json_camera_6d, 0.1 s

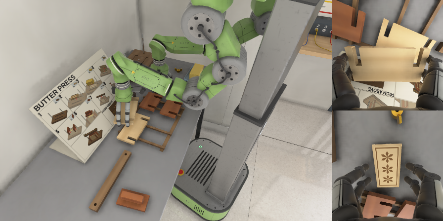R -34 -136 1210, -1 67 74, 100 4 -3, 82, tips 18 -49 147, 18 49 147, -18 49 147, -18 -49 147. L -175 0 1003, 0 68 73, -7 73 -68, 126, tips 18 86 138, 18 -88 137, -18 -88 138, -18 87 138. Base. Camera 819, 0 -68 -74
{"right": {"position": [-0.034, -0.136, 1.210], "rotation": [0.048, -0.737, 0.674, 0.999, 0.040, -0.028], "gripper": 0.082, "thumb": [0.018, -0.049, 0.147], "index": [0.018, 0.049, 0.147], "middle": [-0.018, 0.049, 0.147], "ring": [-0.018, -0.049, 0.147]}, "left": {"position": [-0.175, 0.000, 1.003], "rotation": [0.997, 0.055, -0.045, -0.071, 0.731, -0.679], "gripper": 0.126, "thumb": [0.018, 0.086, 0.138], "index": [0.018, -0.088, 0.137], "middle": [-0.018, -0.088, 0.138], "ring": [-0.018, 0.087, 0.138]}, "base": [0.000, 0.000, 0.000]}

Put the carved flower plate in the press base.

{"right": {"position": [-0.034, -0.134, 1.213], "rotation": [0.048, -0.737, 0.674, 0.999, 0.041, -0.026], "gripper": 0.082, "thumb": [0.018, -0.049, 0.147], "index": [0.018, 0.049, 0.147], "middle": [-0.018, 0.049, 0.147], "ring": [-0.018, -0.049, 0.147]}, "left": {"position": [-0.175, -0.001, 1.003], "rotation": [0.997, 0.056, -0.044, -0.071, 0.731, -0.679], "gripper": 0.126, "thumb": [0.018, 0.068, 0.146], "index": [0.018, -0.062, 0.148], "middle": [-0.018, -0.064, 0.148], "ring": [-0.018, 0.063, 0.148]}, "base": [0.000, 0.000, 0.000]}
